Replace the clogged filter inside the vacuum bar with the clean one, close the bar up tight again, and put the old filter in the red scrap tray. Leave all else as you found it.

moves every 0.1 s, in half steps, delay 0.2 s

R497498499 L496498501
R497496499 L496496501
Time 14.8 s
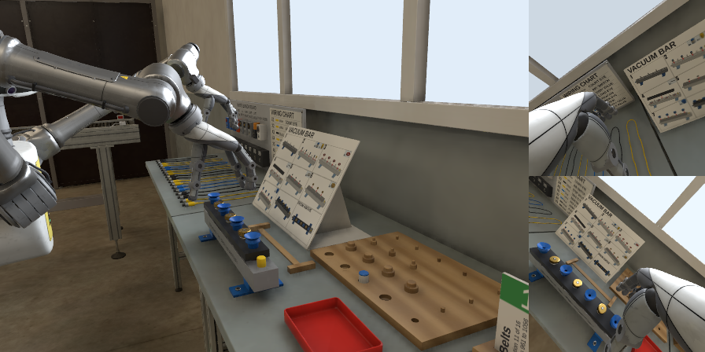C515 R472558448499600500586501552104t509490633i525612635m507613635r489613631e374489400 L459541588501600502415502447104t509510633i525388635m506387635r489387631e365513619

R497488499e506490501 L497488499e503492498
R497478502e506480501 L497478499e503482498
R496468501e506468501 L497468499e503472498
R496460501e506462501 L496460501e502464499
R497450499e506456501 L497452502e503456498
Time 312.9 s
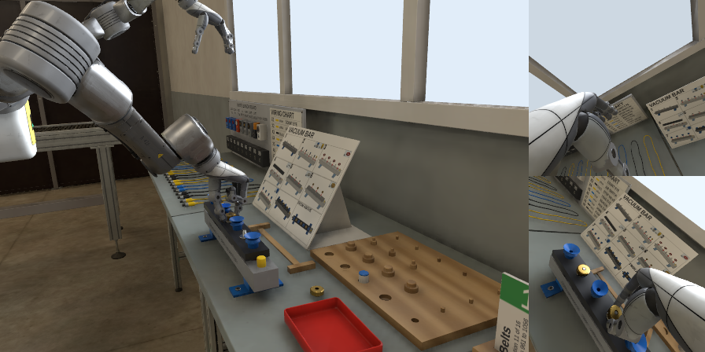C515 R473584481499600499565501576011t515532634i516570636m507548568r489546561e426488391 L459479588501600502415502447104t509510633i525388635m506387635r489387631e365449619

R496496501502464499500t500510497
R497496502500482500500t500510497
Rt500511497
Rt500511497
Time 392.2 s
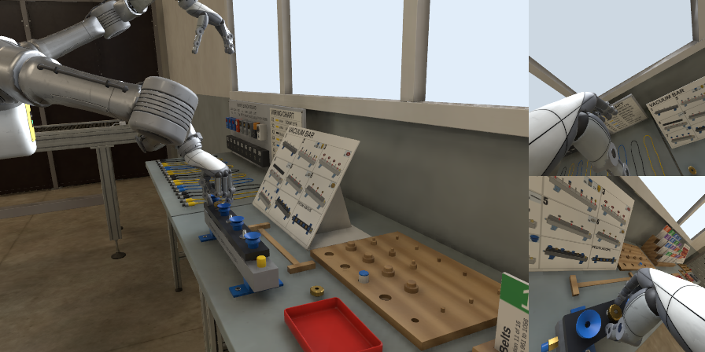C515 R463584507499600501586501449021t514525634i516577635m507547580r489544571e451516432 L459479588501600502415502447104t509510633i525388635m506387635r489387631e365448620

Rt501503500i500498500
Rt501505500i500496500
hold
Rt501504500i500496500
Rt501503500i500497500
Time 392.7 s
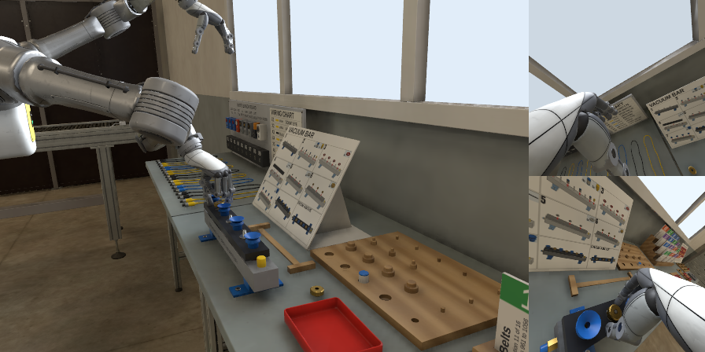C515 R463584507499600501586501450016t515528634i516575635m507547580r489544571e451516433 L459479588501600502415502447104t509510633i525388635m506387635r489387631e365448620

Rt501503500i500496500
Rt501503500i500501500
Rt500501500i500499500
Rt500504499i500494499m500500499r500500499
Rt501509498i501490498m500500496r500500497
R497498499500492500500t500510497i501489497
R496498501500478500500t501511497i502488497m500500497r500500497e500486490
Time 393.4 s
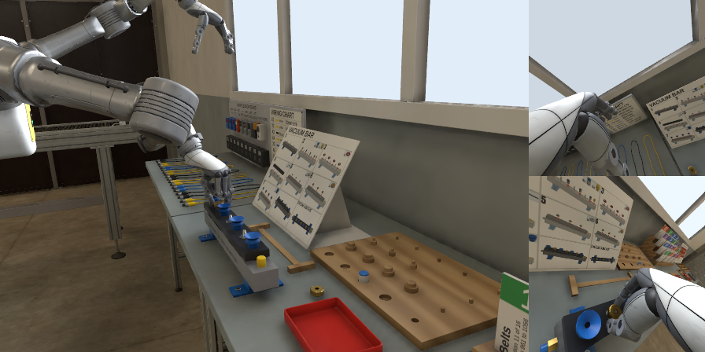C515 R463584507499600501586501450011t516532634i516572635m507547579r489544570e451516433 L459479588501600502415502447104t509510633i525388635m506387635r489387631e365448620

R496498501500462500500t501511497m500500497r500500497
R498496501500446500500t500510497m500500497r500500497
R498496501500430500500t500510497m500500497r500500497
R498498501502418499500t501510497i501489497m500500497r500501497e476454434
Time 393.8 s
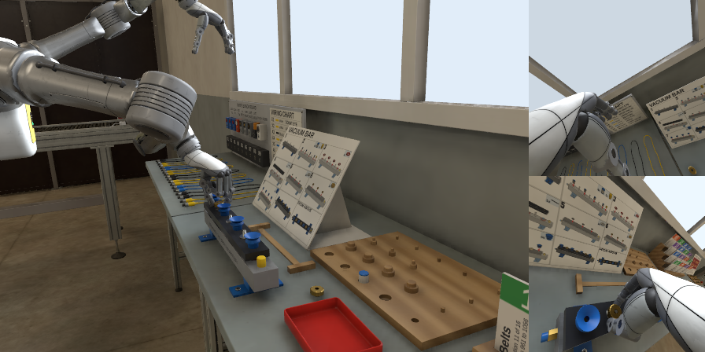C515 R463584506499600500596501472010t516533634i517572635m507547574r489544566e450512427 L459479588501600502415502447104t509510633i525388635m506387635r489387631e365449620

R497498499502410499500t501511497m500500497r500501497
R497498499503404501500t501511497m500500497r500501497
R497498499503404501500t501511497m500500497r500501497
R497496499503406501500t501511498m500501498
